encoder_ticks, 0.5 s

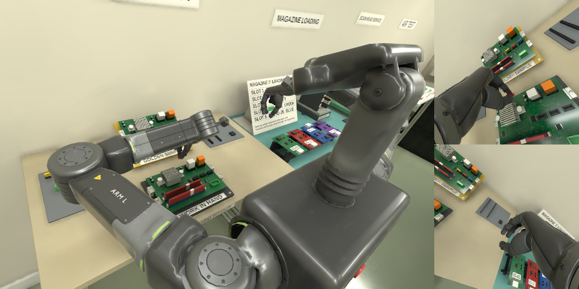R joints 122 78 -92 122 84 -83 44, 412 -331 251, 0 0 -100, 100 0 0, 15, tips 15 32 125, 24 61 126, 6 62 125, -10 41 66, -22 39 59. L joints 90 21 -84 112 48 -97 90, 473 12 121, 6 1 -100, -100 -7 -6, 0, tips 15 -36 124, 17 -52 126, 6 -45 63, -10 -42 56, -22 -42 51. Torso joints 272. Camera -52 347 638, 58 -56 -59, -59 -79 16
3441,2938,1004,3441,3000,1102,2552,15,15,32,125,24,61,126,6,62,125,-10,41,66,-22,39,59,3070,2287,1087,3319,2595,947,3072,0,15,-36,124,17,-52,126,6,-45,63,-10,-42,56,-22,-42,51,272

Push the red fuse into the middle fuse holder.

3444,2936,1006,3441,3001,1099,2554,15,15,31,125,24,61,126,6,62,125,-10,41,65,-21,39,59,3072,2145,1015,3325,2592,895,3231,0,16,-47,121,18,-42,122,6,-45,63,-10,-42,56,-21,-41,51,271
